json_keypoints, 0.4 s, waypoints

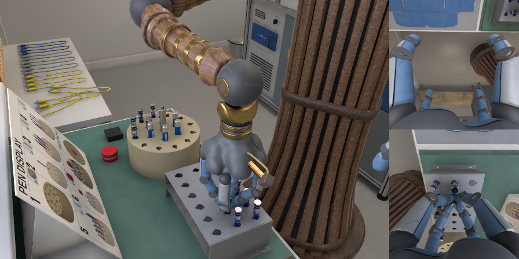R 717 -60 935, 0 0 -100, 19 -98 0, 9, tips 0 -14 178, 14 0 178, 0 15 178, -14 0 178. L 701 295 1148, 0 0 -100, 20 -98 0, 195, tips 0 110 179, 110 0 179, 0 -110 179, -110 0 179. Camera 1229 142 1482, -72 -41 -56, -50 87 1
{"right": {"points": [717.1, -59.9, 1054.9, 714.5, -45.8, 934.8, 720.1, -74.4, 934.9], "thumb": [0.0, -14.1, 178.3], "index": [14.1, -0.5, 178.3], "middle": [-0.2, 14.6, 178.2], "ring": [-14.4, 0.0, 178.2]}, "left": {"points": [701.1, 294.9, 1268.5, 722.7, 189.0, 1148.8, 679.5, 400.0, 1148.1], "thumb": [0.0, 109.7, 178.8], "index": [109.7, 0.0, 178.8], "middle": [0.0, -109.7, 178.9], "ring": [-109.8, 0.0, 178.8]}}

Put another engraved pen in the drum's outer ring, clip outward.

{"right": {"points": [717.3, -59.9, 1088.9, 715.6, -50.2, 968.9, 719.4, -69.9, 968.9], "thumb": [0.0, -6.9, 174.3], "index": [3.1, -0.4, 172.5], "middle": [-0.2, 3.7, 172.5], "ring": [-3.4, 0.0, 172.4]}, "left": {"points": [701.1, 294.8, 1268.4, 722.7, 189.1, 1148.6, 679.5, 400.1, 1148.2]}}
